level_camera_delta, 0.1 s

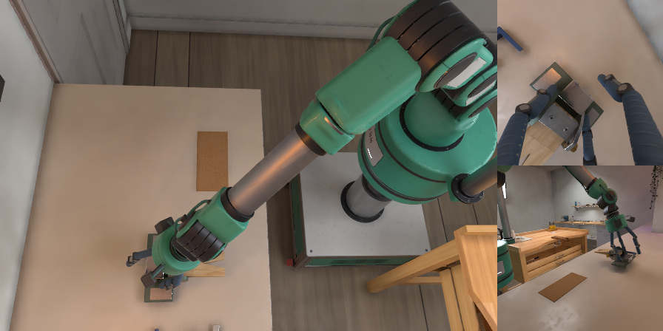R -130 1095 218, -41 91 -1, -91 -41 -4, 96. Camera 1156, 9 91 41, 100 -10 0

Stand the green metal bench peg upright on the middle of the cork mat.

R501491501500500499460
